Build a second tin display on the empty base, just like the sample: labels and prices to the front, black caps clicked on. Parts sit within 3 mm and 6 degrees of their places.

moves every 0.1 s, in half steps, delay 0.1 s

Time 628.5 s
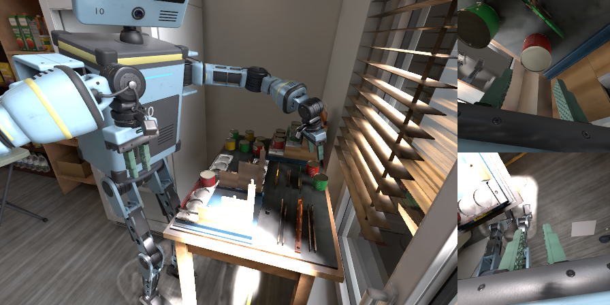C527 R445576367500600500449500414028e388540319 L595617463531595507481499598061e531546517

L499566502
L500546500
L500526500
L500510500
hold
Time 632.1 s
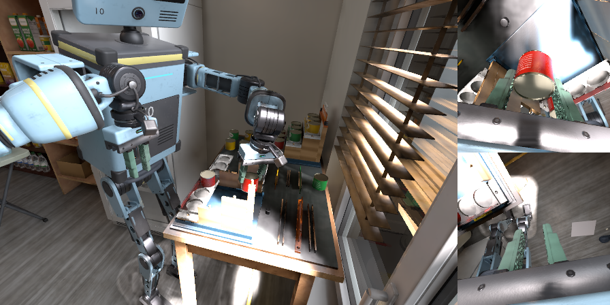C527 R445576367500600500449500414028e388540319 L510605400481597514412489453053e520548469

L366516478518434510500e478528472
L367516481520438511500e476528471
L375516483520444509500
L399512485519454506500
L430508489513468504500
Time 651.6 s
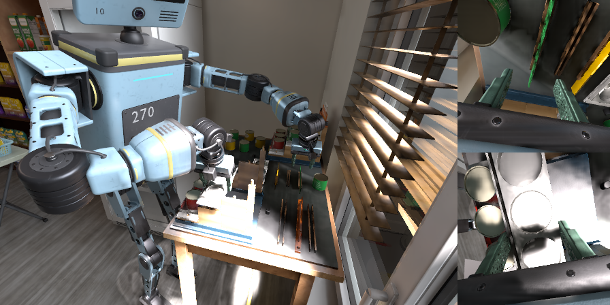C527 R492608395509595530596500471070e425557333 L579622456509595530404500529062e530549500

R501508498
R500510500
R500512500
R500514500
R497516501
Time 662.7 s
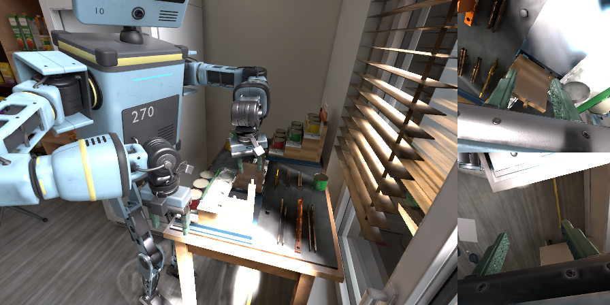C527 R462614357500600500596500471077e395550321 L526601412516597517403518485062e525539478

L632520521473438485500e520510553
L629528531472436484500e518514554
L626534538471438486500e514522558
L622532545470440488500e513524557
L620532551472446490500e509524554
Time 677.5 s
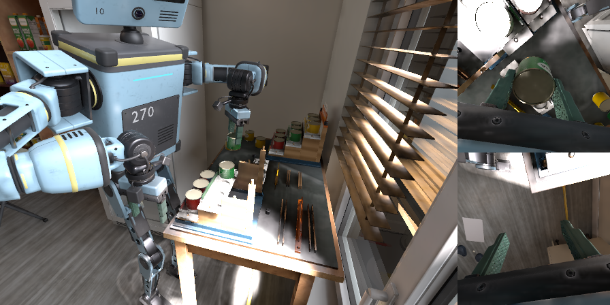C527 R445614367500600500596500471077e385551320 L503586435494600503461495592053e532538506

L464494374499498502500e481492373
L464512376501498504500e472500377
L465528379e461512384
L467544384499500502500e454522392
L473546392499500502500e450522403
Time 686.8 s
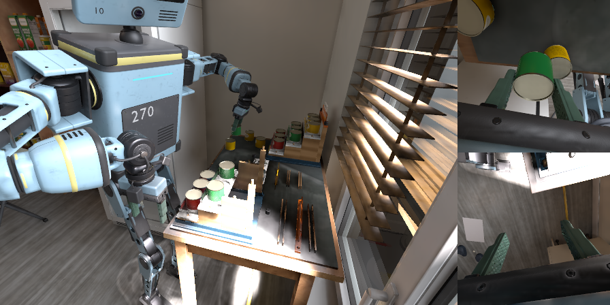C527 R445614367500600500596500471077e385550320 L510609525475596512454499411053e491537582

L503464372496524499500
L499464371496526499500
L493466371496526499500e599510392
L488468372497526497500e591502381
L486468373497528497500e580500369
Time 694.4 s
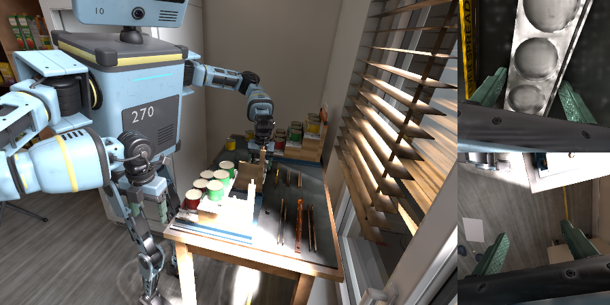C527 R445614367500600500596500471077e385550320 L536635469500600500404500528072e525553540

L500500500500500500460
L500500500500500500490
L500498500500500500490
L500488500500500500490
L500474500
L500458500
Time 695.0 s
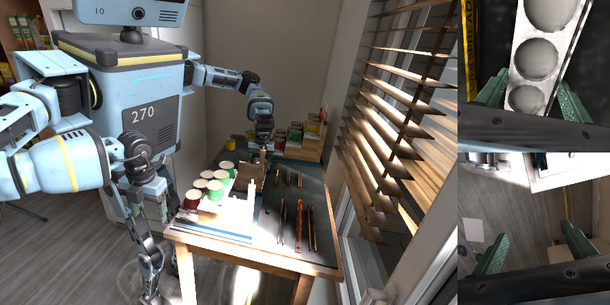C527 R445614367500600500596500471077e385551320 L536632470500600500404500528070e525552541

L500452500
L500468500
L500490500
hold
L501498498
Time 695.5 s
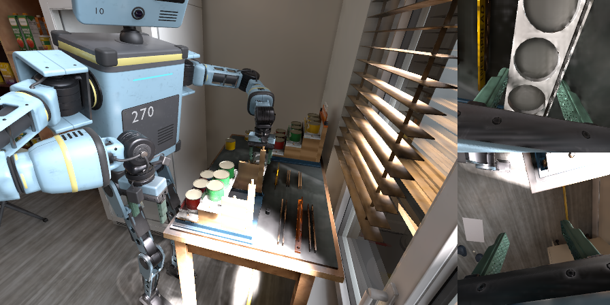C527 R445614367500600500596500471077e385551320 L536626470500600500404500528070e524550542

hold
hold
L494472500
L487440500500502500500
L478410497
L468396489e503456503
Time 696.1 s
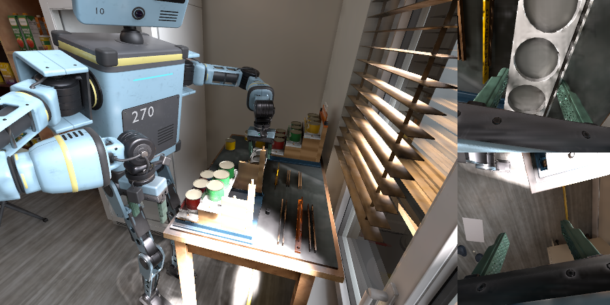C527 R445614367500600500596500471077e385550320 L532611469500600500404500529070e524546544

L460392476
L452400461
L446420440501500503500
L444436420
L448456404500498500500e527476395
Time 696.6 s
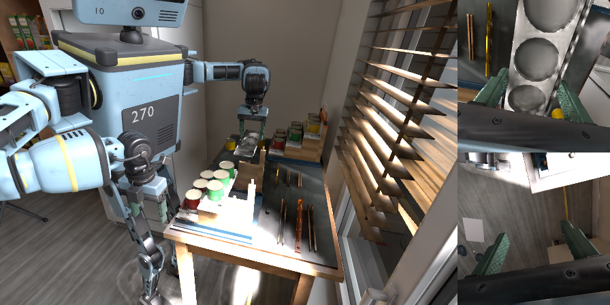C527 R445614367500600500596500471077e385550320 L520590456500600501404500529070e529537532

L454472392e520478382
L465486385498498499500e512488377
L477496380498496499500e502496380
L488512384497498501500e493506388
L498526394497502501500
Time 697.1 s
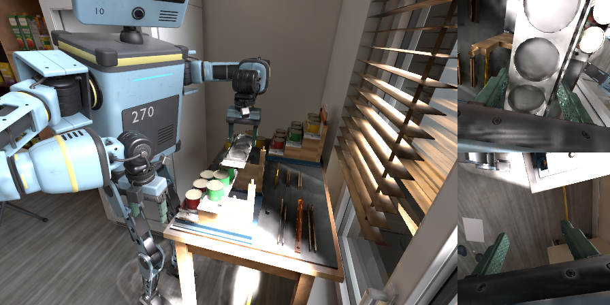C527 R445614367500600500596500471077e385550320 L512588426500600501404500526070e531534500

L506530420
L507528448496502501500
L506516475
hold
hold
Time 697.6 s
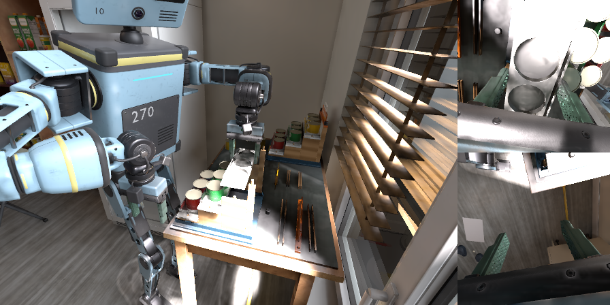C527 R445614367500600500596500471077e385550320 L513593413500600499404500528070e529537489

hold
L503506486502500501500
L503510472
L501510466
L501506473501502498500
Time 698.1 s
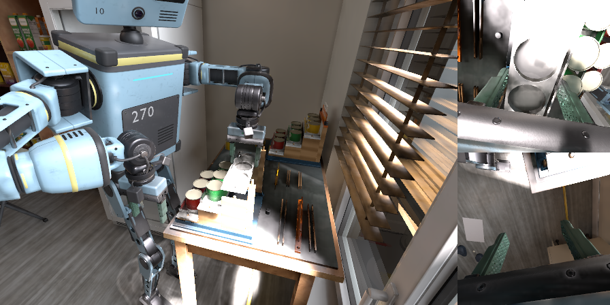C527 R445614367500600500596500471077e385551320 L513595408499600500404499528070e527538484

L501506484
L502508494500500500500
L502510501
L502510501
L500508500
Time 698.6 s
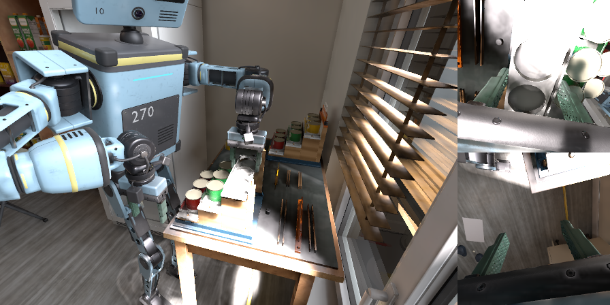C527 R445614367500600500596500471077e385550320 L514597406500600501404500528070e527539482

L500510500
L500514500
L500518500
hold
L499506502
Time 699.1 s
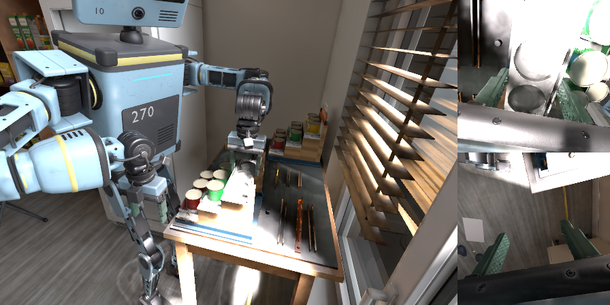C527 R445614367500600500596500471077e385550320 L514600406500600500404500528070e526541482

hold
hold
L499506502499500502510
L499506502499500502507
hold
L500498500500500500500
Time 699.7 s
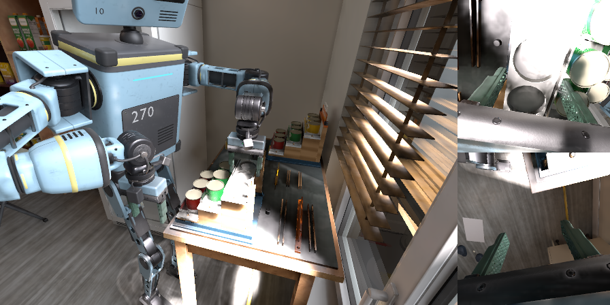C527 R445614367500600500596500471077e385551320 L514601407500600500404500528077e527542482

L498488499
L498470499
L506462506
L520470517e508476520
L540484539
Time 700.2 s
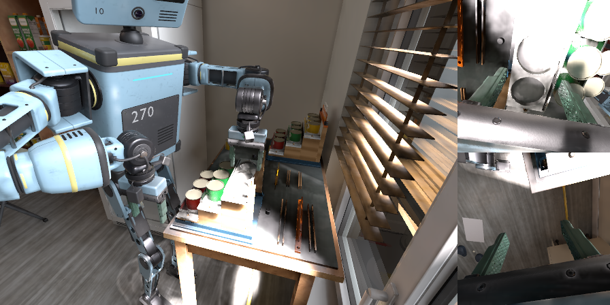C527 R445614367500600500596500471077e385551320 L515594408500600500404500528077e527538484

L565492564500502500500
L577502585500502500460
L576516599499502502460
L571530604499500502460e509510604
L566540604501500498460e502510602
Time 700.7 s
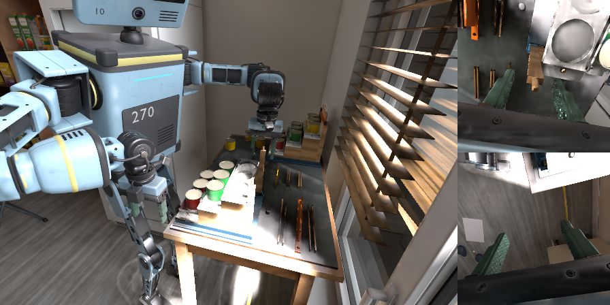C527 R445614367500600500596500471077e385551320 L534597431499600499404499529041e532539508

L563550601501500496473e496518594
L562562599501498498500e491524583
L562572591e487526570
L560578579e487528552
L549576563e490528535
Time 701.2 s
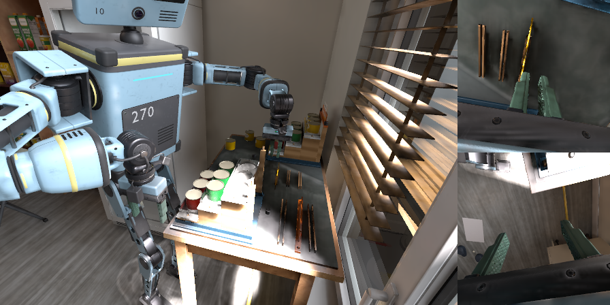C527 R445614367500600500596500471077e385550320 L551614456500600500404500529014e529545529

L534562543
L521536524
L509514511
hold
hold
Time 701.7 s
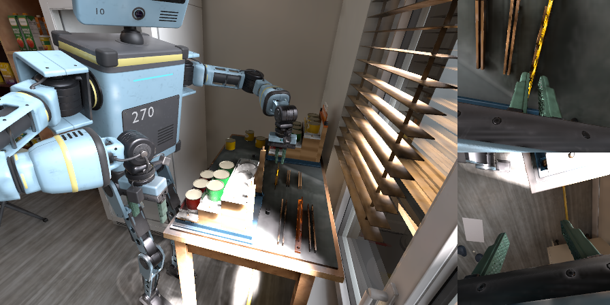C527 R445614367500600500596500471077e385551320 L556623463500600500404500529014e528549532

hold
L499528497
L499552497500498500500
L498550499
L500530500
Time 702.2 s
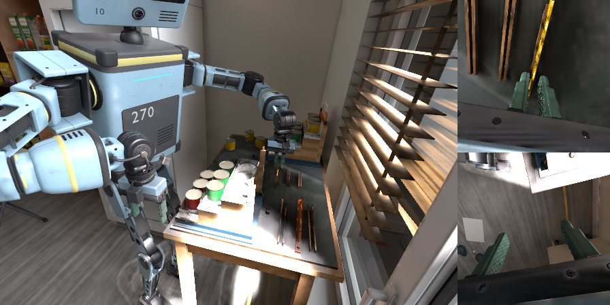C527 R445614367500600500596500471077e385551320 L555631462500600500404500528014e528552530

L500514500
hold
hold
L500500500500500500486
hold
hold
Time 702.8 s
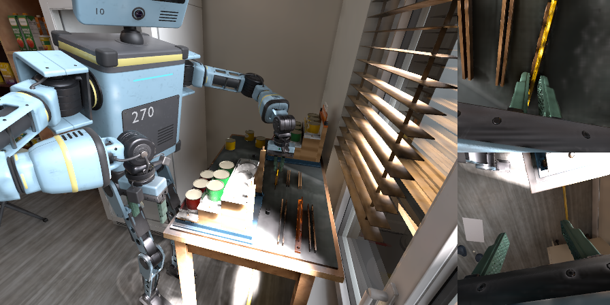C527 R445614367500600500596500471077e385551320 L555633462500600500404500528003e528553530

hold
L500498500
L500488500
L500474500
L500460500
L500454500
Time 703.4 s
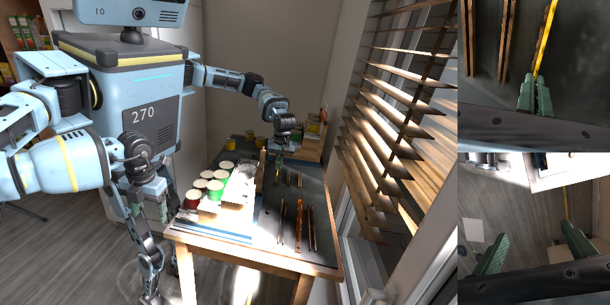C527 R445614367500600500596500471077e385551320 L555629462500600500404500528002e528551531

L500468500
hold
hold
hold
L488468498e500480506
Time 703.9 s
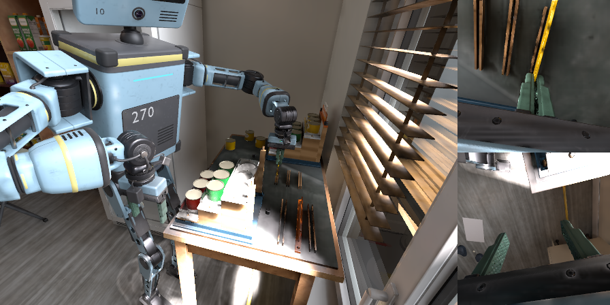C527 R445614367500600500596500471077e385551320 L555624462500600500404500528002e528550532

L475434498499500497500e499466516
L459406497497500495500e496458524
L443396494499500496500e497458522
L430392481497500495500e501458511
L420404469497502495500
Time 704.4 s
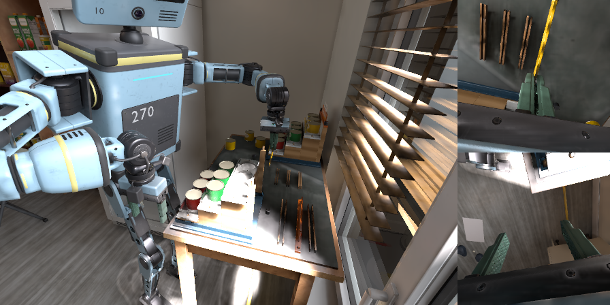C527 R445614367500600500596500471077e385551320 L543600460505600498404505528002e528539537

L412426449497504495500
L410444428496504494500
L415466408496502494500
L422480394494500494500e516484389
L431492384492500491500e508486376
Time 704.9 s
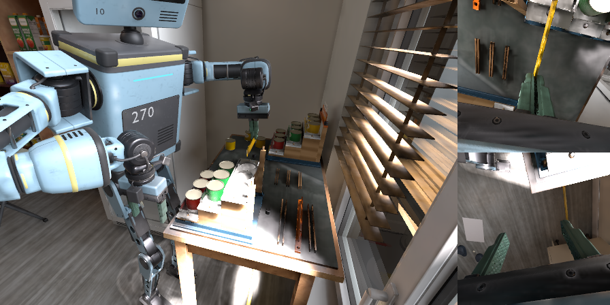C527 R445614367500600500596500471077e385551320 L519586437512599493405514529002e532534518

L441500379493498489500e499492371
L445510380492498491500e488500372
L451518389492498491500
L464522412494498492500
L476522439496498494500
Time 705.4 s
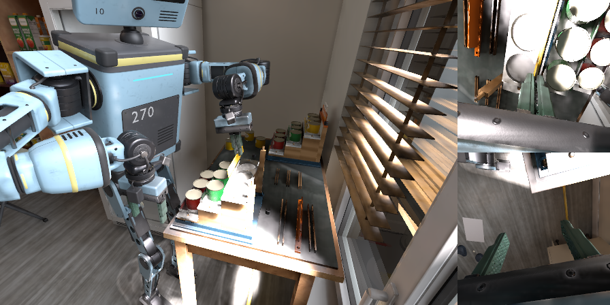C527 R445614367500600500596500471077e385551320 L507589410520597489406522526002e528534486

L489514469497500497500
hold
hold
hold
L502508501
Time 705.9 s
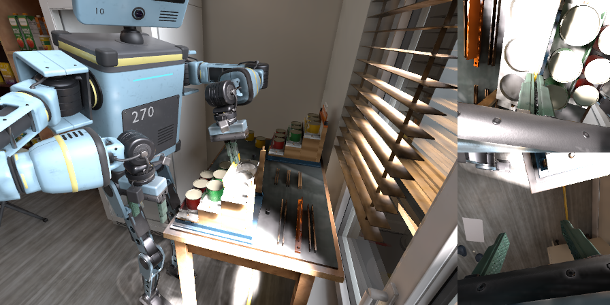C527 R445614367500600500596500471077e385551320 L506591406522597488407524526002e527535482

L502514501
L501516503501500498500
L501514504
L499510508
L499510510
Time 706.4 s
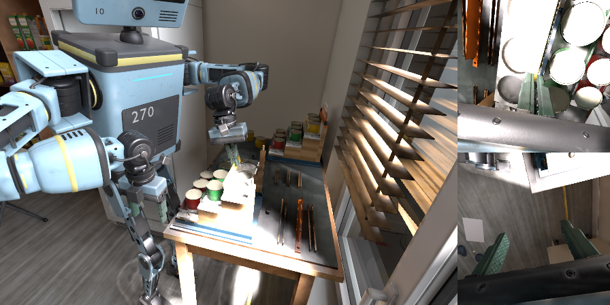C527 R445614367500600500596500471077e385551320 L506594407523597488407525526002e527536482

L499508510499500504500
L501506511500500506500
L505502510505500516500
L506502508508500526500
L506504506508500526500
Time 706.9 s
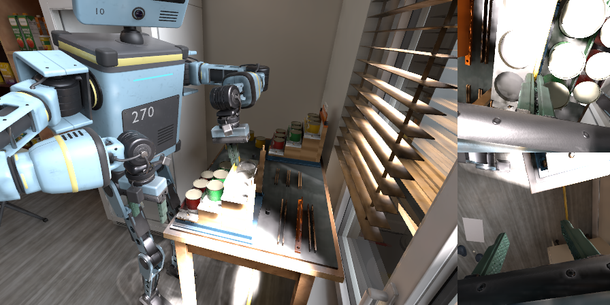C527 R445614367500600500596500471077e385551320 L506595410511599491405513527002e528538486

L505502504508502522500
L504504501508502513500
L502506501508500507500
L501506498508500503500
L499508497504500499500
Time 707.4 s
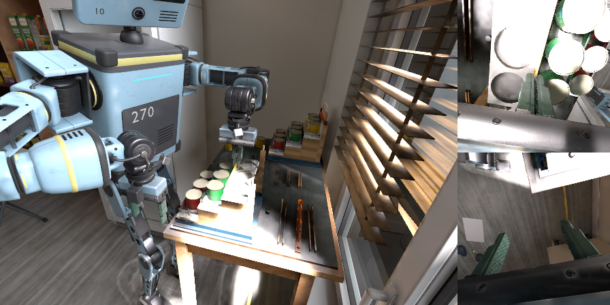C527 R445614367500600500596500471077e385551320 L507596410499600498404500528002e528540485

L498508499505500497500
hold
hold
hold
L500504500502500501512
hold
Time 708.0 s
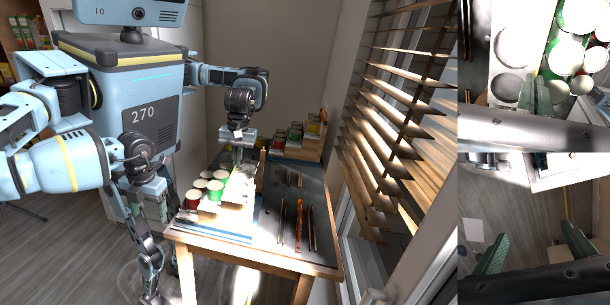C527 R445614367500600500596500471077e385551320 L507596409500600499404501528002e527540484

L500504500
hold
L500488500
L500470500e500476500
L501466509500496500500
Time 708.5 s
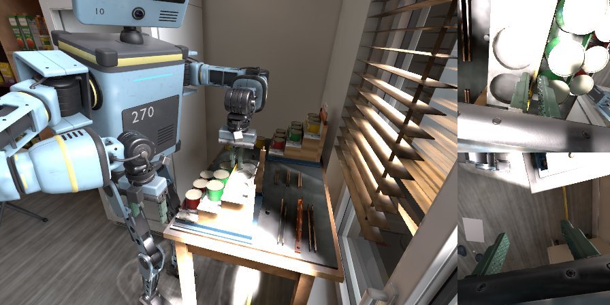C527 R445614367500600500596500471077e385551320 L507594409500600500404500528014e527538484

L500480525500490500500
L502498551501482504500
L504510582502470507500
L505520605502460507540
L504524615504454508540
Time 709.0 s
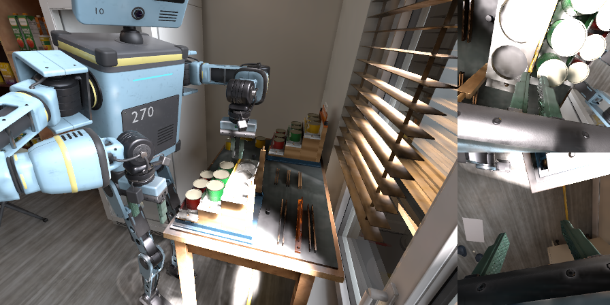C527 R445614367500600500596500471077e385551320 L507593423497600500401497510014e531539500

L504526621505450510540e504512621
L503528623505448510531e493510626
L503530623507446511500e483512627
L501532623509444511500e473512626
L499530622509442511500e460508626
